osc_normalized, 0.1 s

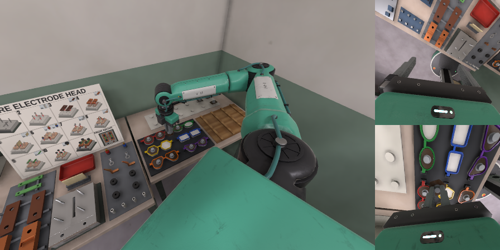R 479 -355 71, 0 -1 -100, -100 3 0, 14. L 478 249 291, 0 0 -100, 0 -100 0, 110. Base. Head -49 45. Camera 107 -62 582, 45 -53 -71, -76 -65 0

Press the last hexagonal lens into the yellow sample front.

[-0.044, 0.097, -0.025, 0.000, 0.001, 0.041, 1.00, 0.000, 0.000, 0.000, 0.000, 0.000, 0.000, -1.00, 0.000, 0.000, 0.000, 0.000, 0.000]
